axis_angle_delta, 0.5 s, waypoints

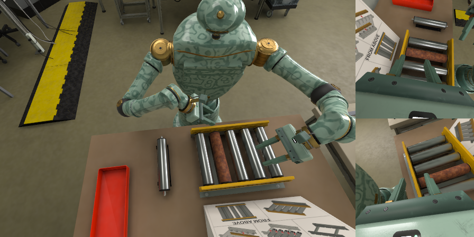R 432 -17 991, 3 77 -63, 100 -1 3, 49. L 604 143 1031, 16 -68 -71, -99 -14 -9, 50. Base. Camera 781 -136 1583, -50 -3 -87, -2 100 -2

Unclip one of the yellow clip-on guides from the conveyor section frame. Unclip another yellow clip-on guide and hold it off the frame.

right position: -0.9 7.7 -4.3; rotation: -0.90 0.06 0.44 17.3; gripper: 4.0
left position: 6.7 1.2 -8.0; rotation: 0.73 0.68 -0.08 8.8; gripper: 4.0
base: 0.0 0.0 0.0
